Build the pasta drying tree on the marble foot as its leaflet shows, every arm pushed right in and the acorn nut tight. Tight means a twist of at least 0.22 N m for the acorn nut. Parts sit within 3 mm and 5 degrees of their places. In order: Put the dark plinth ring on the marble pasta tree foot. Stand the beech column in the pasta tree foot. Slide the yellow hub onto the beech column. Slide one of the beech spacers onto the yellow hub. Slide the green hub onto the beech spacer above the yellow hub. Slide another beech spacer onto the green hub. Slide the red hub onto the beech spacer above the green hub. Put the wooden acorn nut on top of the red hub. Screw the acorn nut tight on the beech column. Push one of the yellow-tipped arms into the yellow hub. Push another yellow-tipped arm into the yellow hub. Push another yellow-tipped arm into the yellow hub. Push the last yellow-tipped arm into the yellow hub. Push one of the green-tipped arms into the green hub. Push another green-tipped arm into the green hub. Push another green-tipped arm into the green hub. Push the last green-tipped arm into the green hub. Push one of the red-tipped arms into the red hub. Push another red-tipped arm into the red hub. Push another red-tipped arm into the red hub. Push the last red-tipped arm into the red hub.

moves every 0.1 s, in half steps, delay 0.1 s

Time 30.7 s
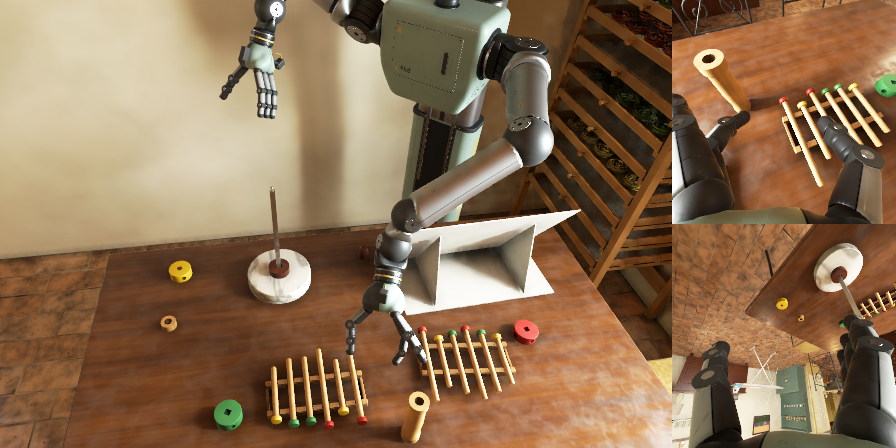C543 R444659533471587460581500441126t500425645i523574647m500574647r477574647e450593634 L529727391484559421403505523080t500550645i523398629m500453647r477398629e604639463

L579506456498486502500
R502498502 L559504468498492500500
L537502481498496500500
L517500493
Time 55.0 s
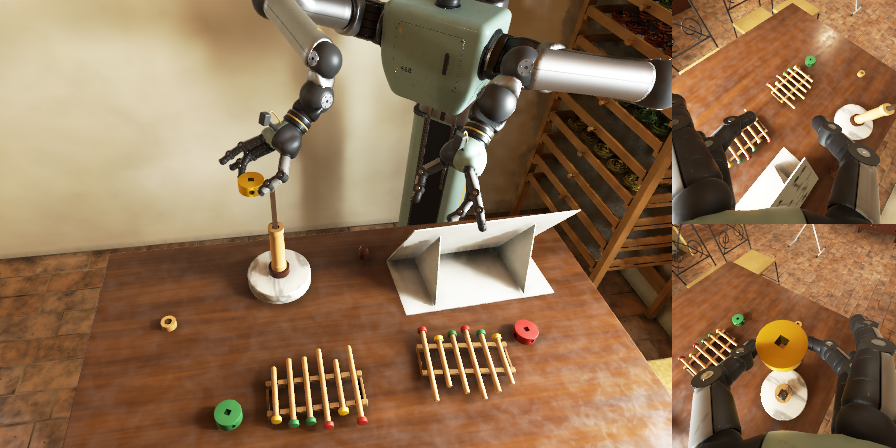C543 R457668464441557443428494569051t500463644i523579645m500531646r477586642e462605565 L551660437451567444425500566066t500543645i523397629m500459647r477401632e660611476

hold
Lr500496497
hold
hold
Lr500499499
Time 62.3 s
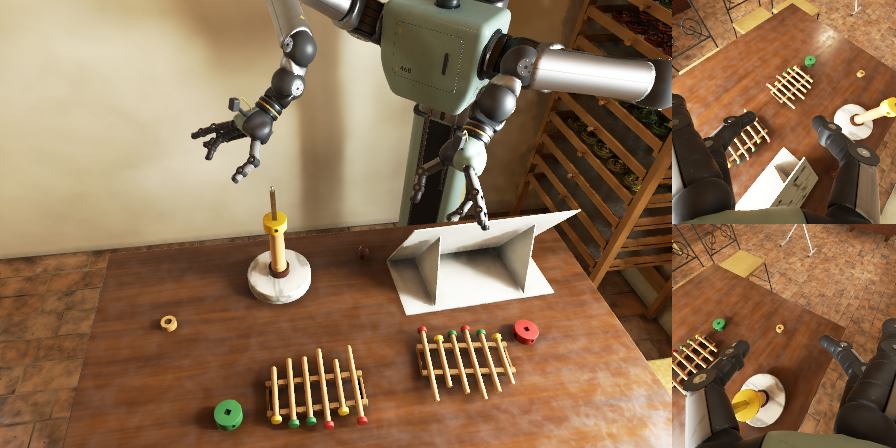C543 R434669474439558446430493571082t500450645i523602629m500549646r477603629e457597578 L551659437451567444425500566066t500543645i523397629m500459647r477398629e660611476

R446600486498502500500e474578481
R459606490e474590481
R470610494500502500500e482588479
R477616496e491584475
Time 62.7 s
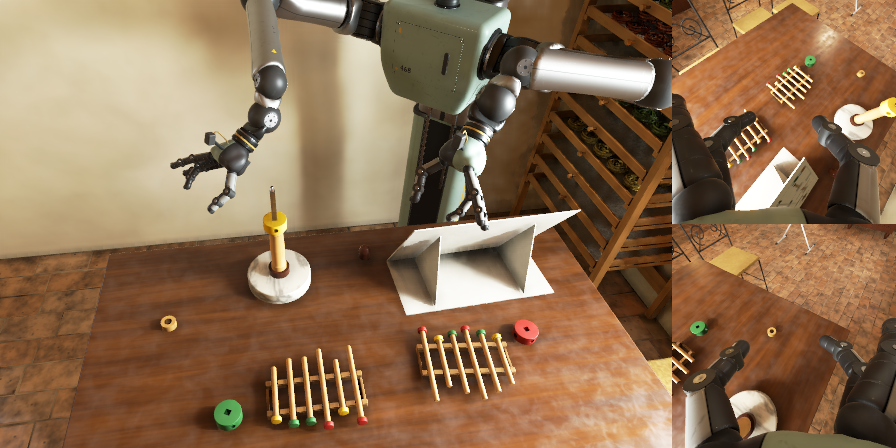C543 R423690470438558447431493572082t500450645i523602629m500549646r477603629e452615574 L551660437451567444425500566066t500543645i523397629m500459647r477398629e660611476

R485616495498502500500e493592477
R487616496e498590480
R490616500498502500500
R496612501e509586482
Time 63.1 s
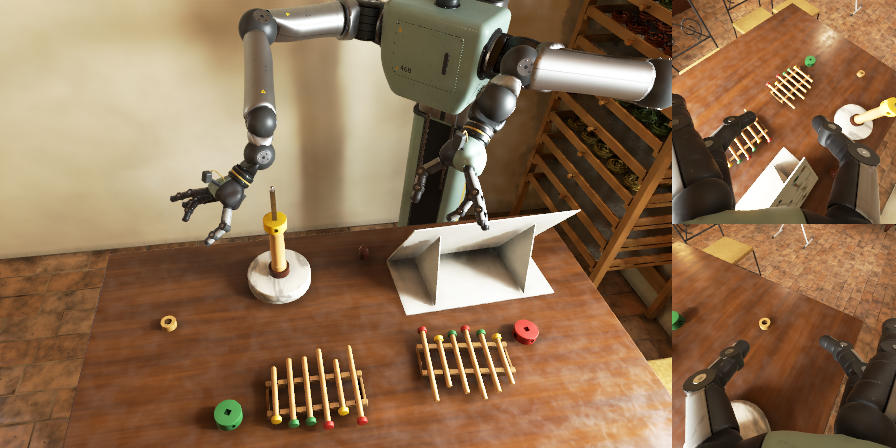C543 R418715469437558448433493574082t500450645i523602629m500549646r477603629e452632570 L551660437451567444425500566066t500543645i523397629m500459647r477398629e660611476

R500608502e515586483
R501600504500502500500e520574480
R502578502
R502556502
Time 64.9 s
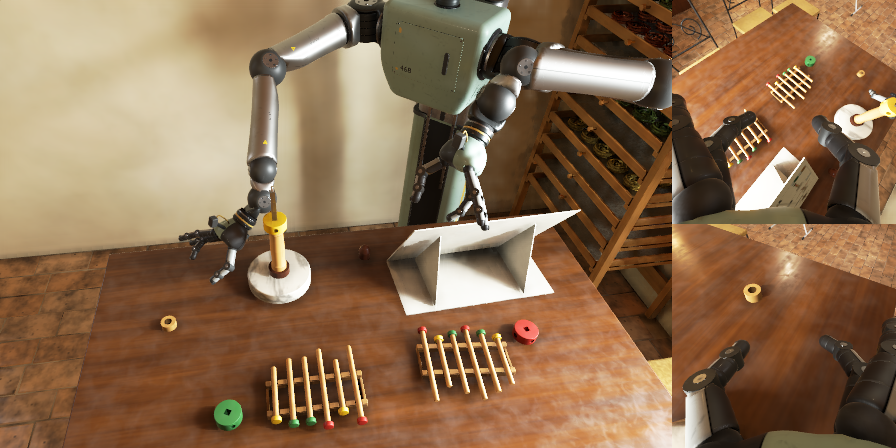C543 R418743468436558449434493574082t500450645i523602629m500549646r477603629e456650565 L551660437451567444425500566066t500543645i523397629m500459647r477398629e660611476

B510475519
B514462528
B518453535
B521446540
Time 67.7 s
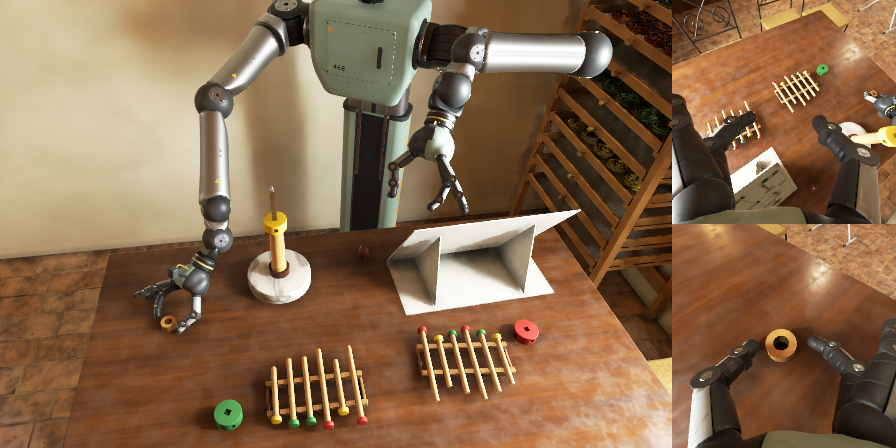C543 R400756435452558434417493555055t500462645i523602629m500534646r477603629e423663541 L541659442467567434410500544066t500543645i523397629m500459647r477398629e636611508

Rt500512498i500497503m500481496r500495504
Rt500521495i500494505m500469490r500494505
Rt500501500i500501499m500504501r500501499
Rt500494502m500515504
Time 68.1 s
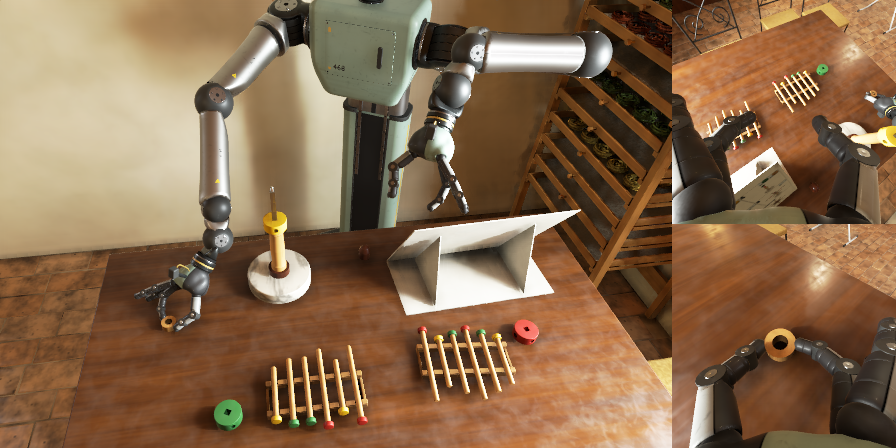C543 R400756435452558434417493555030t500471643i523599632m500519643r477598632e423663541 L541660442467567434410500544066t500543645i523397629m500459647r477398629e636611508

R497498505t500492502m500518504
Rm500509501
R498498502m500502500
R500498502500498500500t500497500
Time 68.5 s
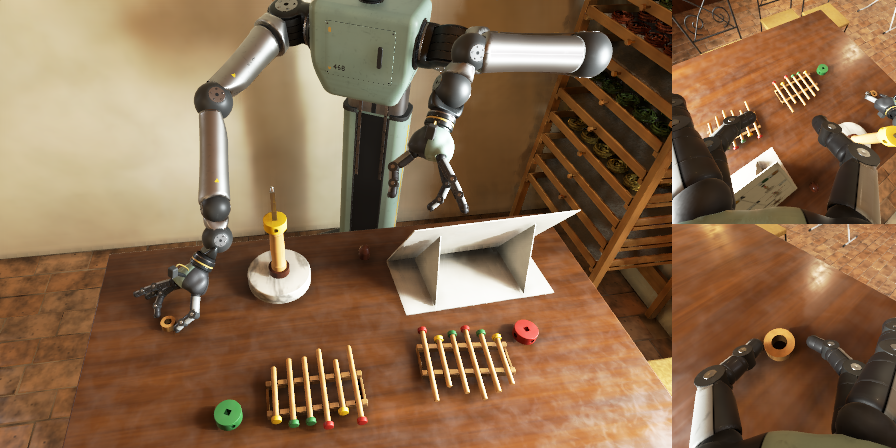C543 R400756435452558434417493555052t500465645i523603629m500535647r477602629e422663541 L541659442467567434410500544066t500543645i523397629m500459647r477398629e636611508

hold
R500498502t500503500m500497500
Rt500505500m500495500
Rm500495500
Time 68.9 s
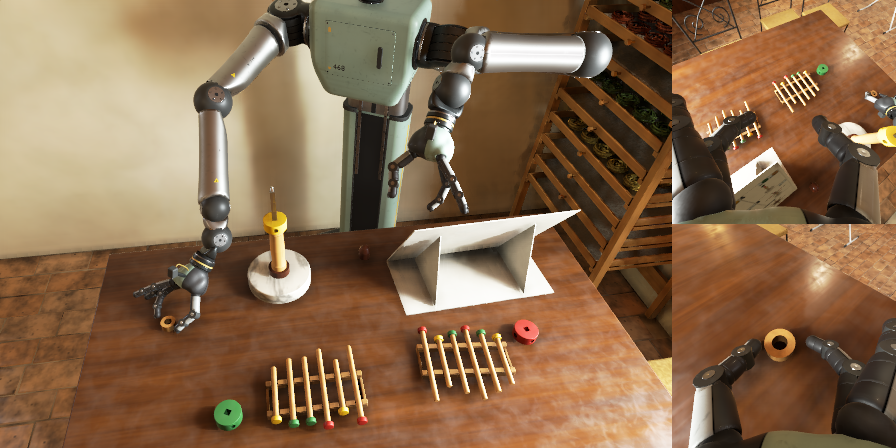C543 R400756435452558434416493554049t500466645i523603629m500532647r477602629e422662541 L541660442467567434410500544066t500543645i523397629m500459647r477398629e636611508

Rt500505500m500495500
Rt500505500m500495500
Rt500505500m500495500
Rt500505500m500495500
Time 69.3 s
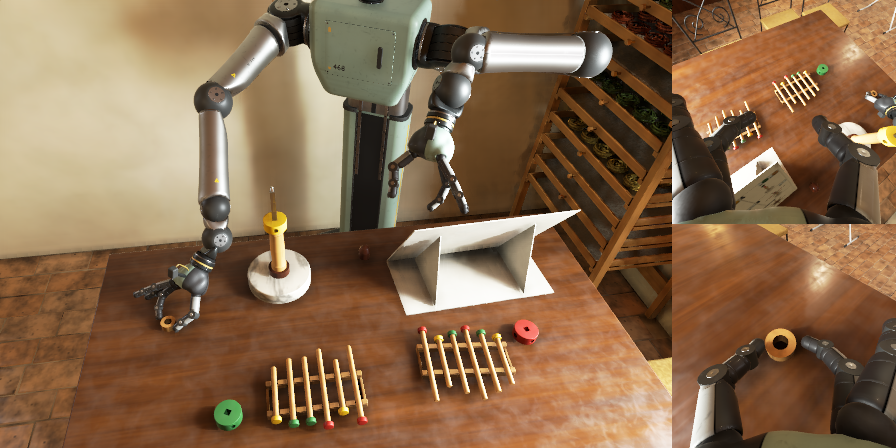C543 R400756435452558434416493554038t500471645i523603629m500526647r477602629e422662541 L541660442467567434410500544066t500543645i523397629m500459647r477398629e636611508

Rt500506500m500495500
Rt500506500m500495500
Rt500506500m500495500
Rt500505498i500499501m500491497
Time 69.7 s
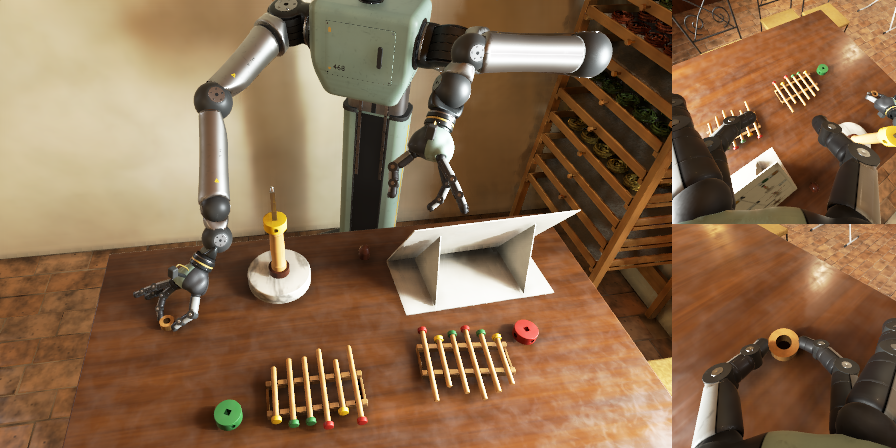C543 R400756435452558434416493554031t500475645i523603629m500523647r477602629e422662541 L541660442467567434410500544066t500543645i523397629m500459647r477398629e636611508

Rt500515494i500495504m500475489r500496504
Rt500525489i500494505m500461480r500494505
Rt500528487i500494505m500460477
Ri500494505m500460478r500494505
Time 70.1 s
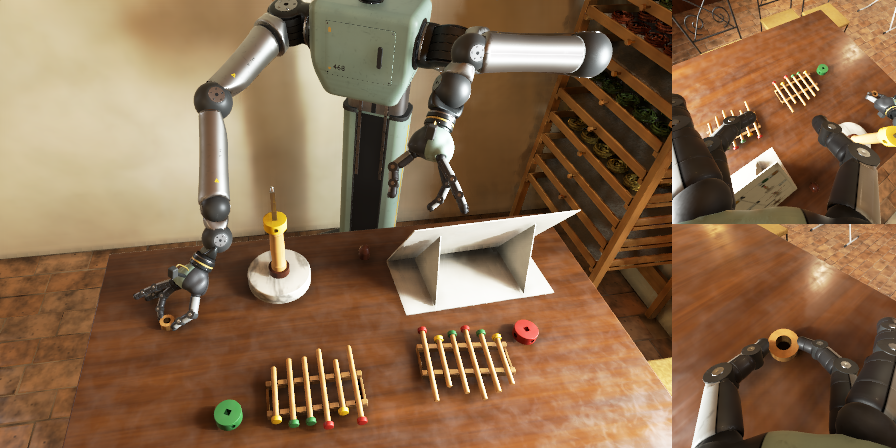C543 R400756435452558434416493554027t500477645i523598633m500521646r477597634e422662541 L541660442467567434410500544066t500543645i523397629m500459647r477398629e636611508

Ri500494505r500494505
Ri500493505r500493505
Ri500493504
R500490502i500493504
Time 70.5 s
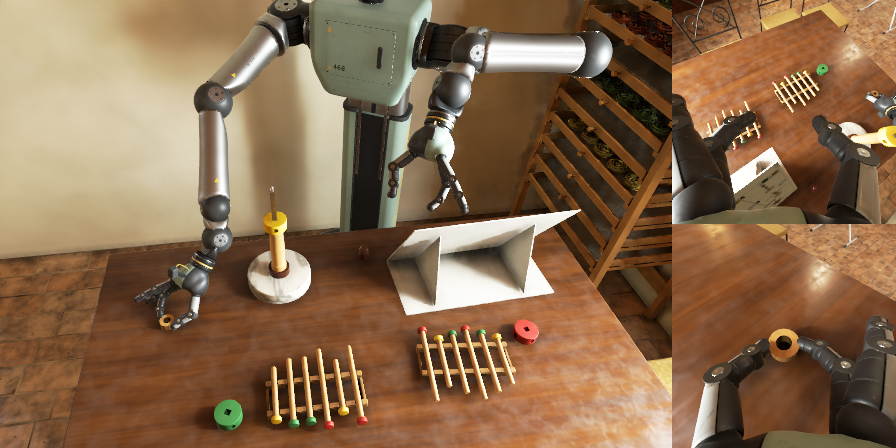C543 R400756435452558434416492554027t500477644i523590639m500521646r477592638e422662541 L541659442467567434410500544066t500543645i523397629m500459647r477398629e636611508

R501476504i500493504r500494504
R499460504i500493504r500493504
R498452502i500493504
R498452502
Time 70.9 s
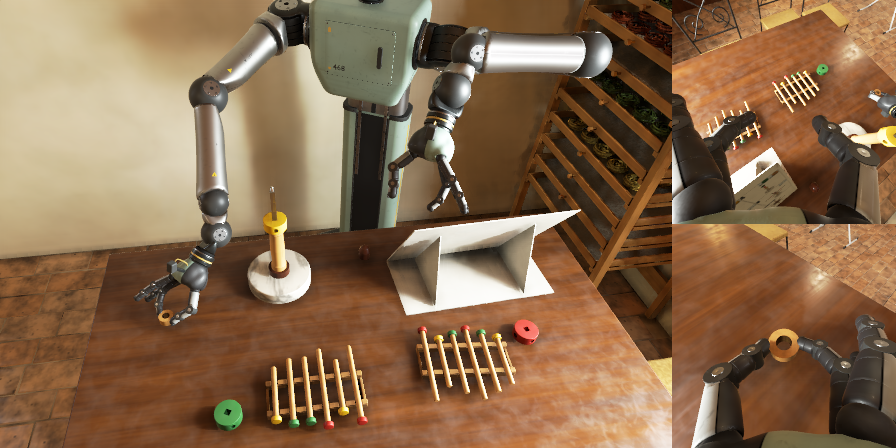C543 R400749435452558434416493554027t500477644i523582643m500521646r477585642e418657542 L541660442467567434410500544066t500543645i523397629m500459647r477398629e636611508

R500458502r500496502
R498472502
hold
Ri500499500r500497501
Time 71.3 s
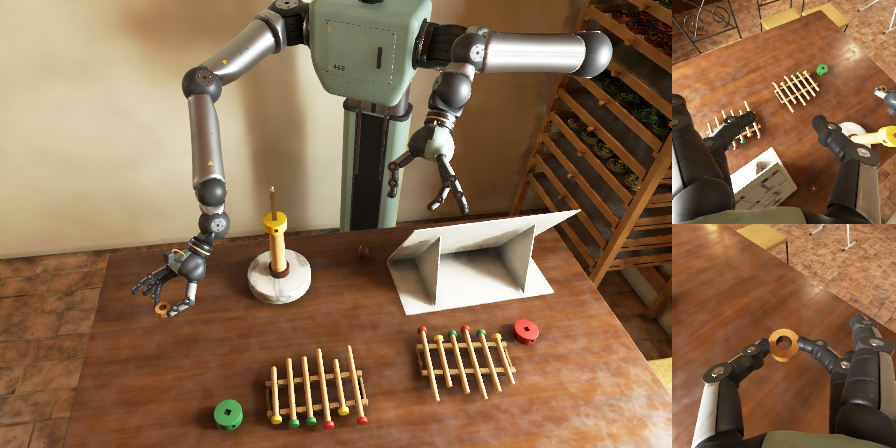C543 R400743435452558434416493554027t500477644i523579645m500521646r477581644e416653542 L541660442467567434410500544066t500543645i523397629m500459647r477398629e636611508

hold
hold
R509474506i500499500r500498501
R518450509500496500500
R527422511500492500500
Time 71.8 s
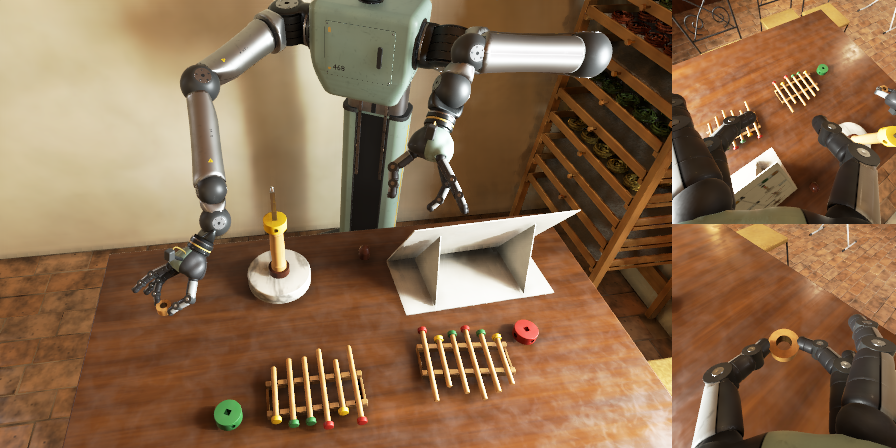C543 R402738436453558433416493553027t500477644i523577645m500521646r477578645e414649543 L541660442467567434410500544066t500543645i523397629m500459647r477398629e636611508

R533408514502490500500
R540396515502490500500
R542396518502488498500
R545394520500486498500
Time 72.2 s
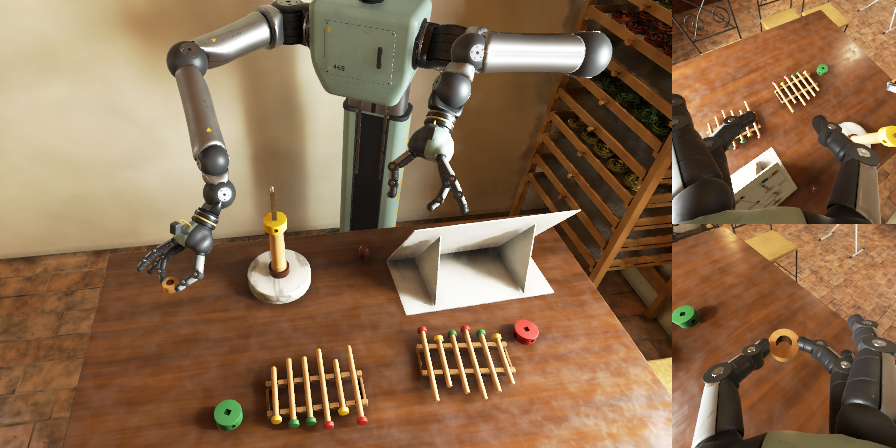C543 R410717439459558430412493546027t500477644i523577645m500521646r477577645e407635548 L541659442467567434410500544066t500543645i523397629m500459647r477398629e636611508

R547392521500486500500
R551394523502484500500
R555396522502484500500
R560400523500484500500
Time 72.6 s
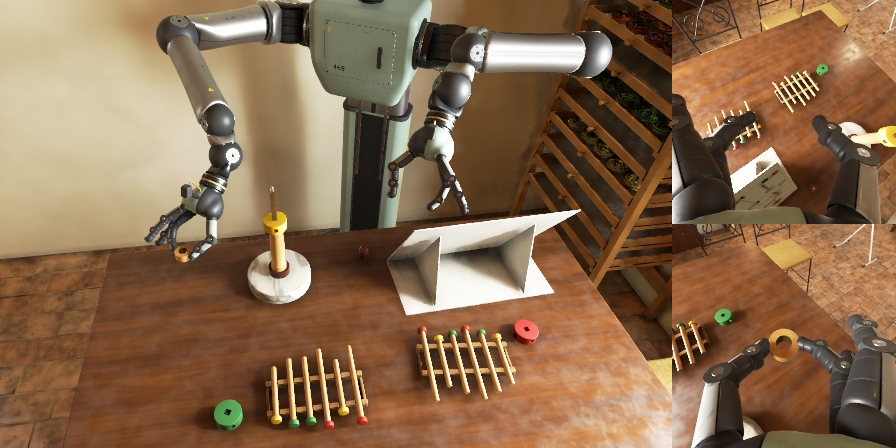C543 R422695443467559426407493536027t500477644i523577645m500521646r477577645e403622554 L541659442467567434410500544066t500543645i523397629m500459647r477398629e636611508

R564404526500484500500
R569410529500484500500
R574414534500486500500
R583426541500486500500
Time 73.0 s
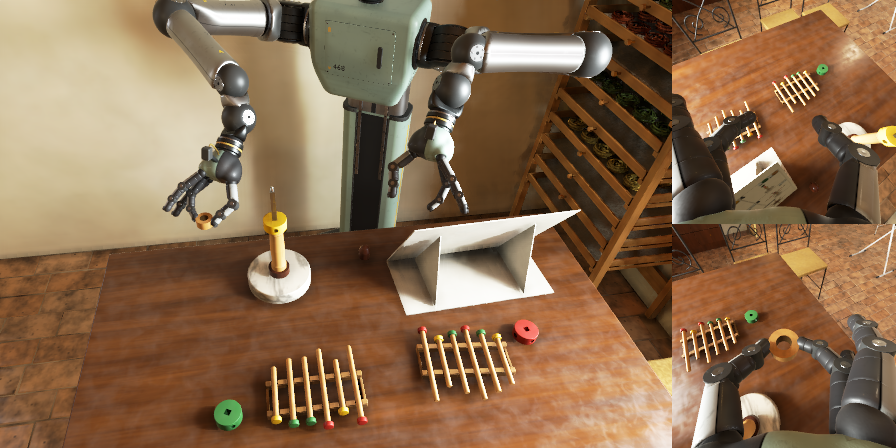C543 R437675449476558422403493525027t500477644i523577645m500521646r477577645e403612557 L541660442467567434410500544066t500543645i523397629m500459647r477398629e636611508

R590442543500486500500
R592466545500488500500
R586488544500492500500e532474477
R568504536500494500500e530480478
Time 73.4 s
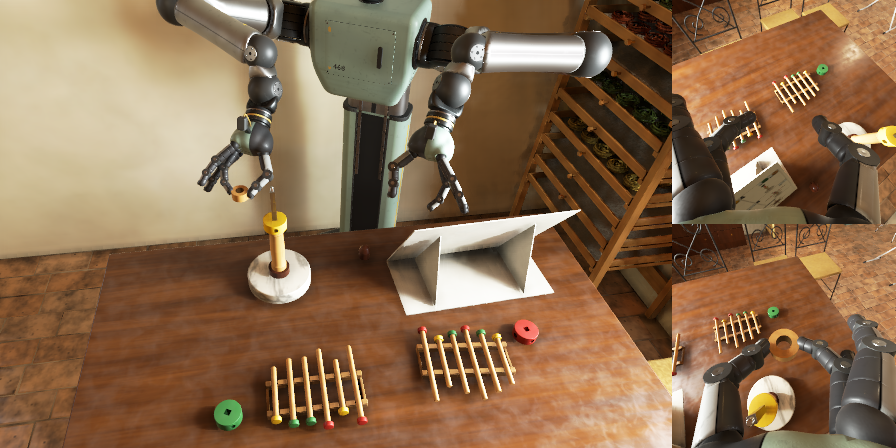C543 R456667458483558420402493516027t500477644i523577645m500521646r477577645e409605555 L541659442467567434410500544066t500543645i523397629m500459647r477398629e636611508

R548508525500496500500e523492481
R525506515
hold
hold
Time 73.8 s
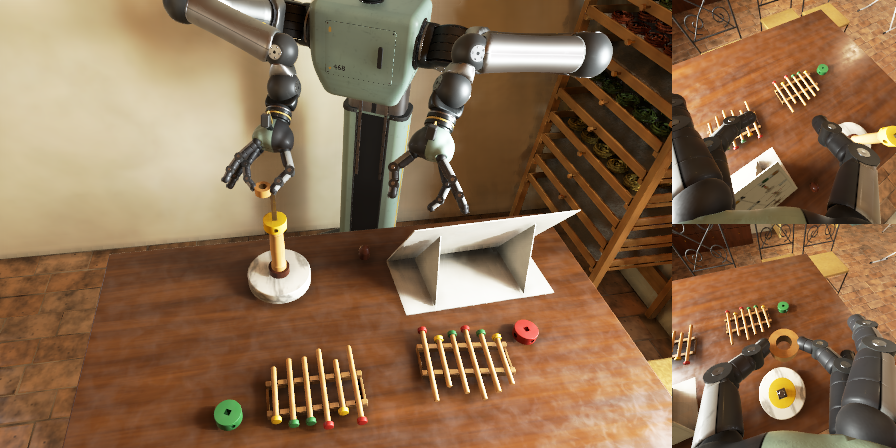C543 R463669461484558420401493514027t500477644i523577645m500521646r477577645e412603552 L541660442467567434410500544066t500543645i523397629m500459647r477398629e636611508

hold
hold
hold
R505500524
R509504545
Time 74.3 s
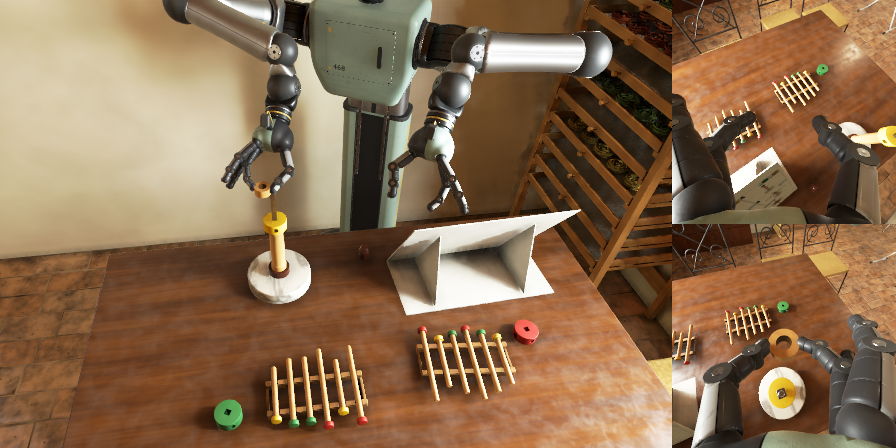C543 R463669461484558420401493514027t500477644i523577645m500521646r477577645e412603552 L541660442467567434410500544066t500543645i523397629m500459647r477398629e636611508

R511504555
R513506555e509480502
R510510541e513474502
R505516524e512482500
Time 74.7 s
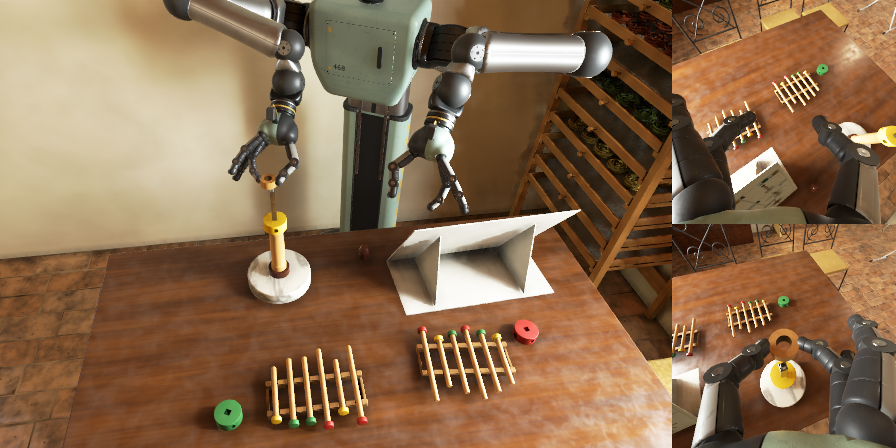C543 R466670472484558420401493514027t500477644i523577645m500521646r477577645e414599553 L541659442467567434410500544066t500543645i523397629m500459647r477398629e636611508

R502522510e507502493
R499524504e502514489
R499522504e498512492
R499518504e499512494
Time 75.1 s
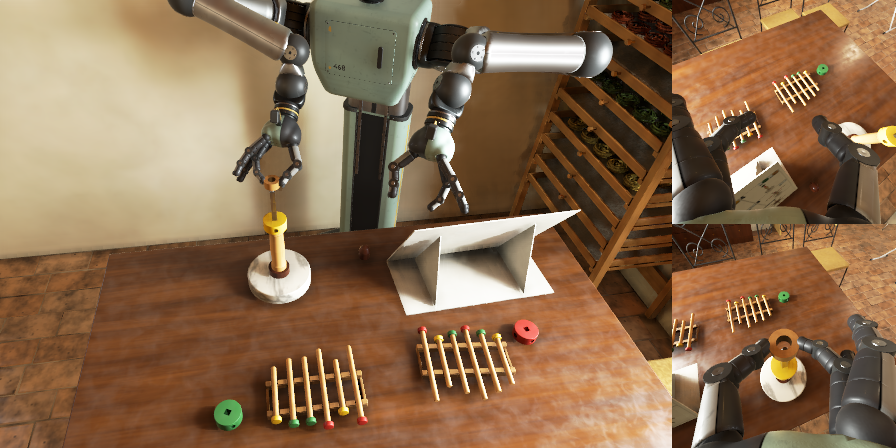C543 R466675474484558420401493514027t500477644i523577645m500521646r477577645e415600552 L541660442467567434410500544066t500543645i523397629m500459647r477398629e636611508

R499518504e498516492
R499518504e500514492
R501512504
R500502502
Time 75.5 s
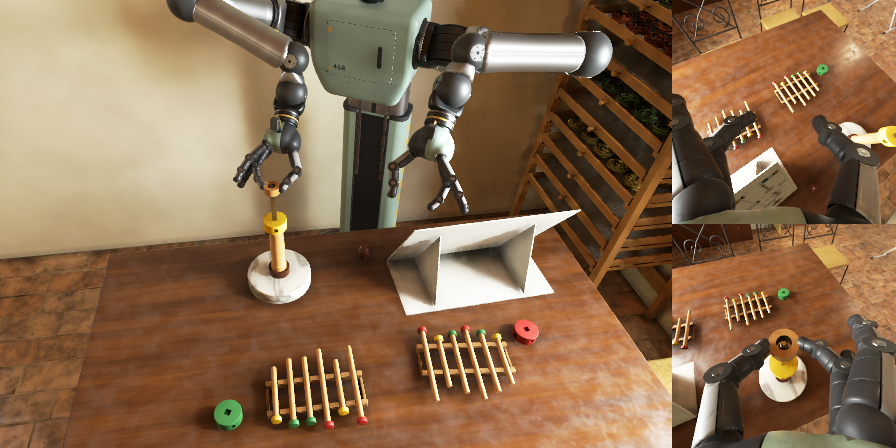C543 R466679474484558420401493514027t500477644i523577645m500521646r477577645e415602550 L541659442467567434410500544066t500543645i523397629m500459647r477398629e636611508

hold
hold
hold
R499516504
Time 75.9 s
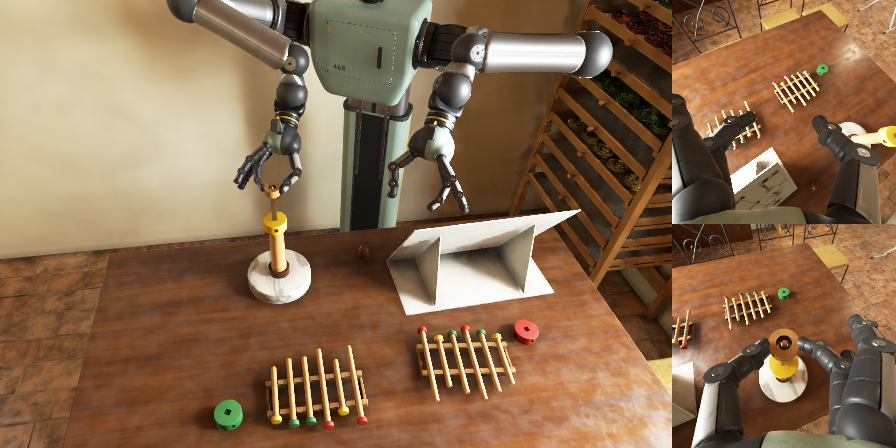C543 R466679474484558420401493514027t500477644i523577645m500521646r477577645e415602550 L541660442467567434410500544066t500543645i523397629m500459647r477398629e636611508

R499534504
R498548502
R498554502
R498556502
